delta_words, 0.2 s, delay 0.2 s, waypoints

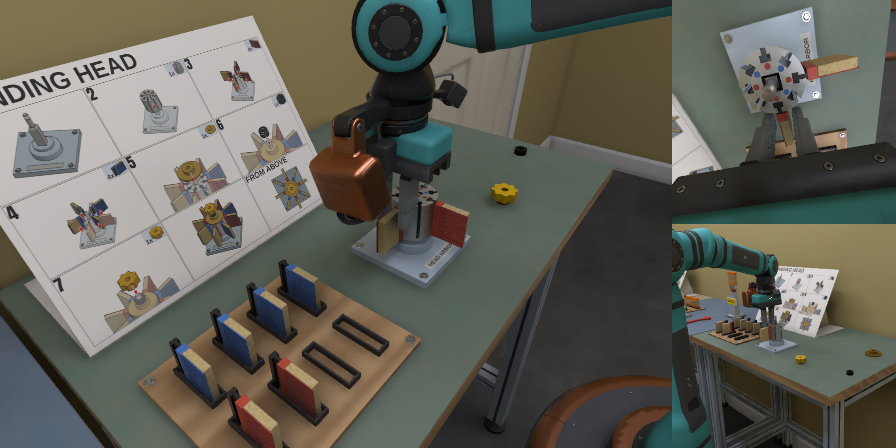R 59 324 461, 0 100 0, 76 0 -65, 21. Camera 408, -3 59 81, 100 4 0

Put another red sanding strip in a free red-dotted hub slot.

R up 11 away 1 ccw 1
